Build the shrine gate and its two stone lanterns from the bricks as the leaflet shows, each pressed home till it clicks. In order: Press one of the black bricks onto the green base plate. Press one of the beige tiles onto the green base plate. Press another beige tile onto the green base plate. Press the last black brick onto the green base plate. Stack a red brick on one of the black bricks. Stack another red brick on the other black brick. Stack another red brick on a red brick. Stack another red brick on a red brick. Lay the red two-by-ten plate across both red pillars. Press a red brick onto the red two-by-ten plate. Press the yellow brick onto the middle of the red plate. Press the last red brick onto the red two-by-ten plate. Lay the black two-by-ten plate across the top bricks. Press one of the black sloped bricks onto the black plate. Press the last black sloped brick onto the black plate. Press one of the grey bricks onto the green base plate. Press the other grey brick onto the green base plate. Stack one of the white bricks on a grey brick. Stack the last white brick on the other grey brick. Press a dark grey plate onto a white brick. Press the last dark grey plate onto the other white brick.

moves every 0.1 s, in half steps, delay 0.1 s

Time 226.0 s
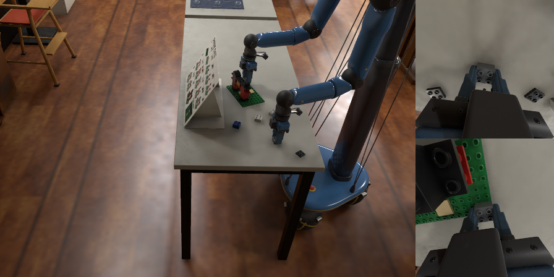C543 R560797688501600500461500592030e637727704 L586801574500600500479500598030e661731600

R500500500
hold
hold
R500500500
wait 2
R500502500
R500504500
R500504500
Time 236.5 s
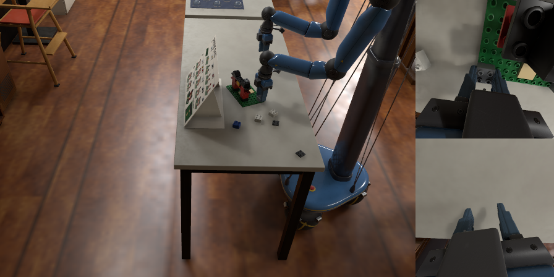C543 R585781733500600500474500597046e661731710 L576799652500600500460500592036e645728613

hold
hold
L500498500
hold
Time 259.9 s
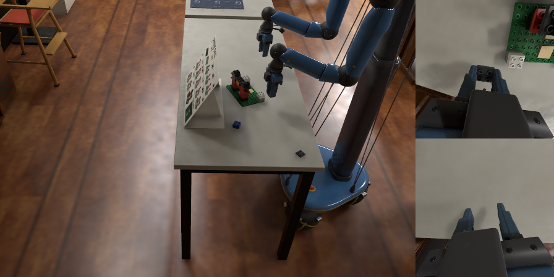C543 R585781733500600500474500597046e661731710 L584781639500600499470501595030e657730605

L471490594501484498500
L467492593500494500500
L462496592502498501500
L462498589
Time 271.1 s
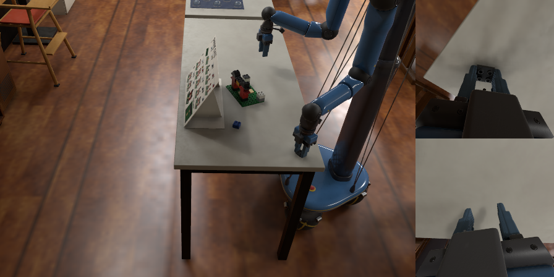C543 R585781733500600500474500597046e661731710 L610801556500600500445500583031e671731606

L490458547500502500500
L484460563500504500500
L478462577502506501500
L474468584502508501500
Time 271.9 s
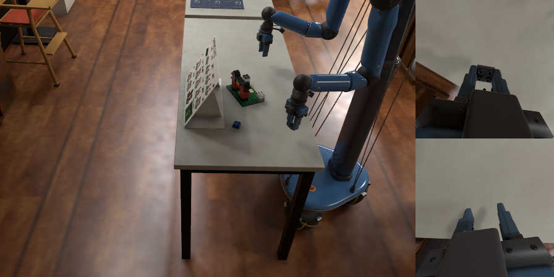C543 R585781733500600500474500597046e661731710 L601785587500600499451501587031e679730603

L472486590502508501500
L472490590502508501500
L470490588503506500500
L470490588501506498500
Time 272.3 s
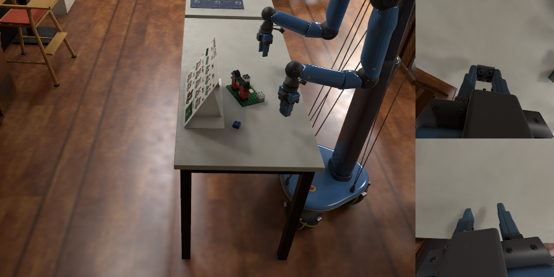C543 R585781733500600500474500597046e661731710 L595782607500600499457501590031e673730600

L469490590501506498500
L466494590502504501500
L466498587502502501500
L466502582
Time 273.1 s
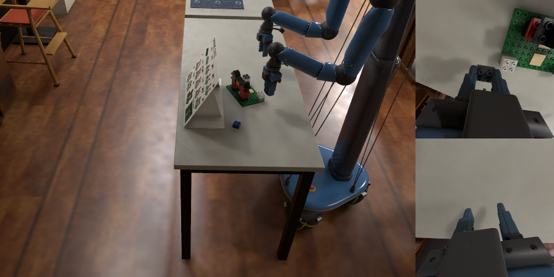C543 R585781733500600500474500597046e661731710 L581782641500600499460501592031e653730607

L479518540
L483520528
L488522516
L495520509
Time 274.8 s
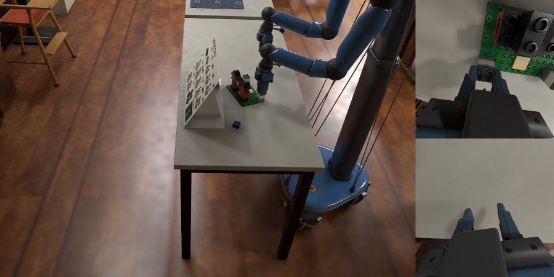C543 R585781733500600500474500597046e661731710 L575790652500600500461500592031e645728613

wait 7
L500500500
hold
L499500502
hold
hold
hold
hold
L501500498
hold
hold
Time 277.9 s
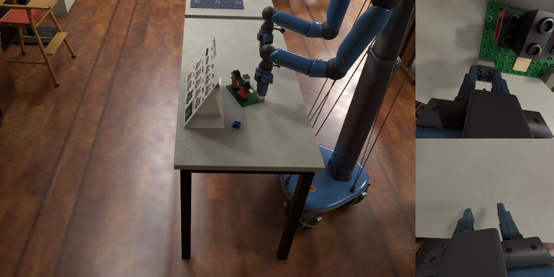C543 R586781733500600500474500597046e661731710 L575791652500600500460500592031e645728613

L500502500
L500500500500500500515
hold
hold
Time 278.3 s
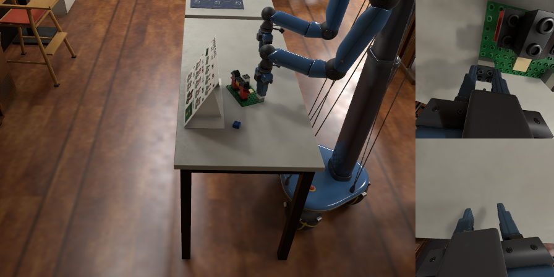C543 R585781733500600500474500597046e661731710 L575791652500600500461500592038e645728613

hold
L500498500
hold
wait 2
L503486497
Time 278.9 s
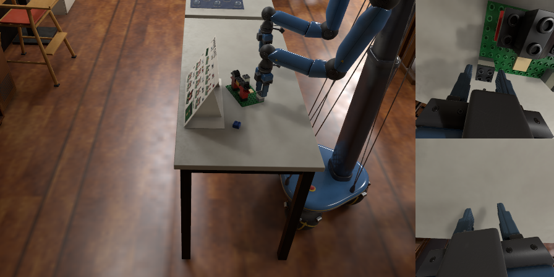C543 R585781733500600500474500597046e661731710 L575791652500600500460500592046e645728613

L505470494
L509456484
L512450471500502500540
L521454452500506500540
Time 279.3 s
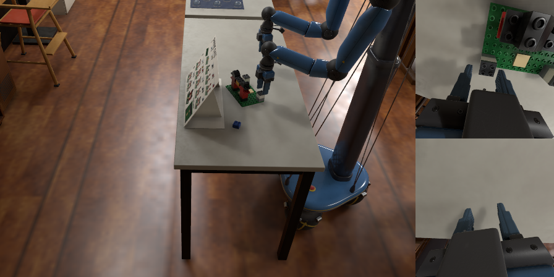C543 R585781733500600500474500597046e661731710 L576785650500600500461500592046e647728611

L533464435498512499540
L539476428498516499540
L542484425500516500500
L542490425500514500500
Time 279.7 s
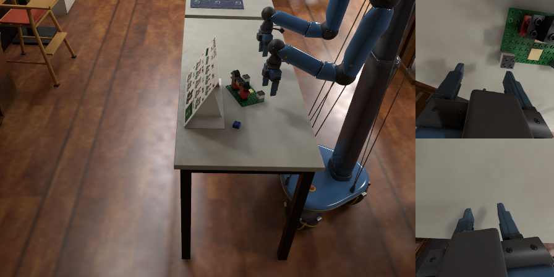C543 R585781733500600500474500597046e661731710 L583777637499600500468500595083e655730606

L540494426498512499500
L535498432498508499500
L527500441
L520500456
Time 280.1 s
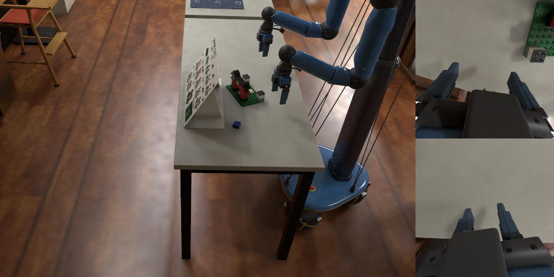C543 R585781733500600500474500597046e661731710 L592775621500600500477499597094e668731601

L515500471
L509500484
hold
hold
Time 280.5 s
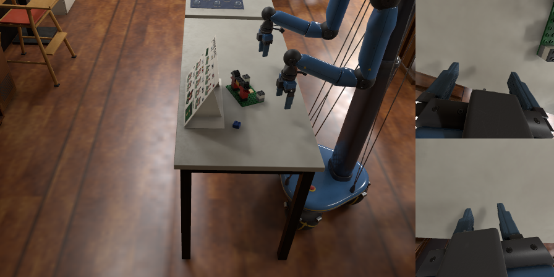C543 R585781733500600500474500597046e661731710 L595775614500600500477500597094e672730600

hold
hold
hold
hold
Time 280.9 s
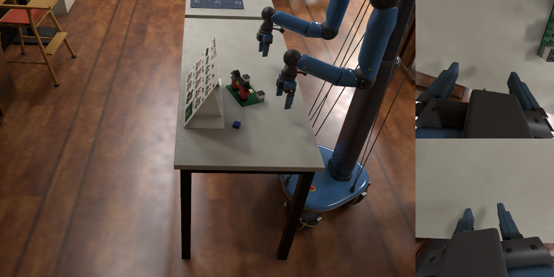C543 R585781733500600500474500597046e661731710 L595775614500600500477500597094e672730600

hold
hold
hold
hold
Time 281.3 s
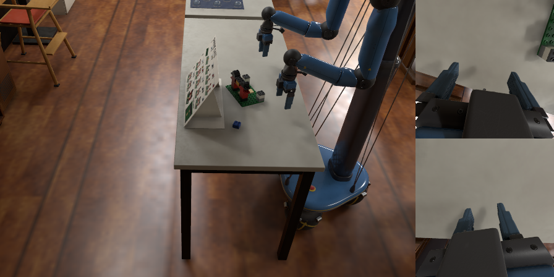C543 R585781733500600500474500597046e661731710 L595775614500600500477500597094e672730600

hold
hold
hold
hold
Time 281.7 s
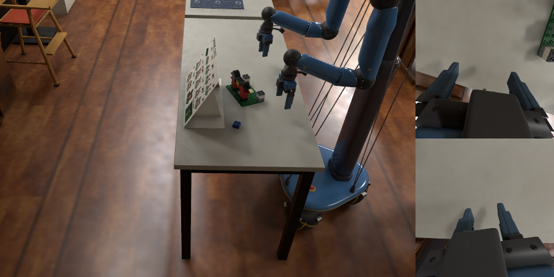C543 R585781733500600500474500597046e661731710 L595775614500600500477500597094e672730600

done
